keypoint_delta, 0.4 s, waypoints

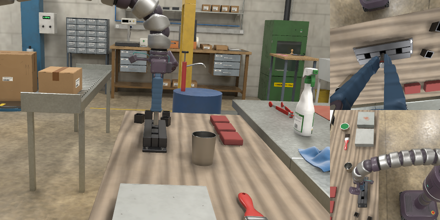R -18 303 1350, -1 100 0, -2 0 100, 16. Camera 1314, 1 22 98, 100 -4 0

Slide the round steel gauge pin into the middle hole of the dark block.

R498507500501500516501500483
